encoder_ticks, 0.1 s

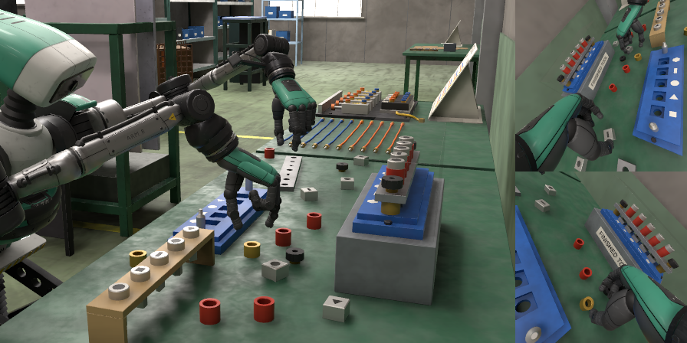R joints 121 39 -79 93 81 -73 28, 640 -77 62, 0 -1 -100, 88 47 -1, 23, tips 15 20 124, 15 73 125, 6 43 74, -10 41 66, -21 39 59. L joints 132 57 -84 84 109 -79 -15, 621 248 128, -1 -1 -100, -71 71 0, 28, tips 15 -16 124, 16 -75 125, 6 -44 74, -10 -40 66, -21 -39 59. Torso joints 79. Base. Camera 913 -1015 410, -27 93 -26, 96 28 0
3424,2492,1147,3107,2974,1212,2363,23,15,20,124,15,73,125,6,43,74,-10,41,66,-21,39,59,3548,2702,1095,3000,3292,1154,1882,28,15,-16,124,16,-75,125,6,-44,74,-10,-40,66,-21,-39,59,79,0,0,2048

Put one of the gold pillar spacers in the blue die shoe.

3424,2492,1147,3107,2975,1212,2362,26,15,18,125,15,76,125,6,43,75,-10,41,66,-21,39,60,3494,2658,1108,2901,3325,1154,1724,27,15,-18,125,15,-76,125,6,-44,75,-10,-41,66,-22,-39,60,79,0,0,2048
